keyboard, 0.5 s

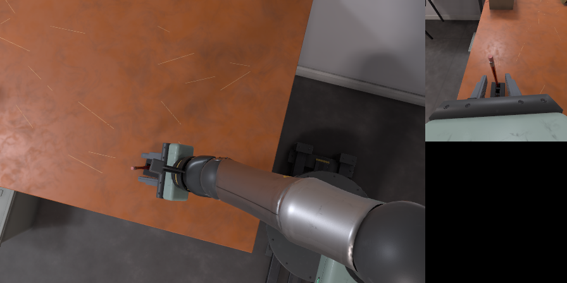R -152 845 32, -73 67 11, 12 -4 99, 40. Camera 957, -1 99 11, 100 1 0

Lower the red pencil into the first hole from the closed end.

> d24 r24 s3 i1 e1 l1
